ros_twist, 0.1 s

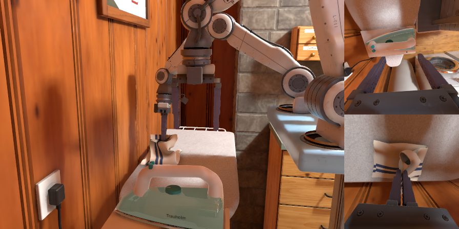R 764 -232 969, 0 21 -98, -3 98 21, 3. L 591 234 1146, -2 0 -100, -100 0 2, 80. Camera 527 915 1319, 17 -96 -21, -98 -17 0

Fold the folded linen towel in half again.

right_twist: {linear: {x: 0.005, y: -0.038, z: -0.106}, angular: {x: -0.17, y: 0.00, z: 0.00}}
right_gripper: {position: 0.002}
left_twist: {linear: {x: 0.000, y: 0.000, z: 0.000}, angular: {x: 0.00, y: 0.00, z: 0.00}}
left_gripper: {position: 0.080}
